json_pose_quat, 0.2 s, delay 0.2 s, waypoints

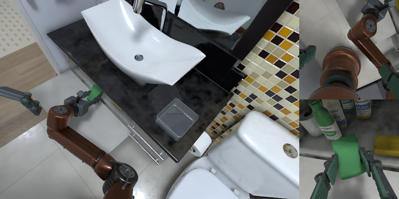R 776 -78 627, 77 -26 -59, -34 -94 -4, 49. L 512 35 960, -1 0 -100, 0 -100 0, 138. Camera 313 -316 1390, 51 -9 -86, -1 -100 9
{"right": {"position": [0.776, -0.078, 0.627], "rotation": [0.063, 0.876, -0.164, 0.449], "gripper": 0.049}, "left": {"position": [0.512, 0.035, 0.960], "rotation": [0.001, 1.000, 0.000, -0.004], "gripper": 0.138}}

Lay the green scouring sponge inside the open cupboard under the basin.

{"right": {"position": [0.777, -0.078, 0.589], "rotation": [0.060, 0.873, -0.162, 0.455], "gripper": 0.048}, "left": {"position": [0.511, 0.036, 0.921], "rotation": [0.000, 1.000, 0.000, 0.000]}}
